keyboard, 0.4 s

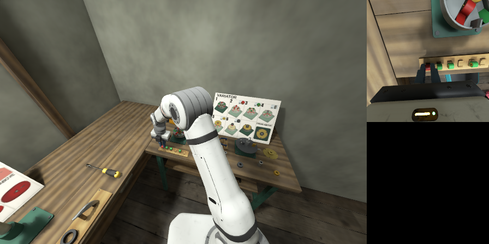R -136 626 526, 0 100 0, 96 0 -28, 13. Base. Camera 662, 0 63 77, 100 0 0

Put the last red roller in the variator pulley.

> r3 x13
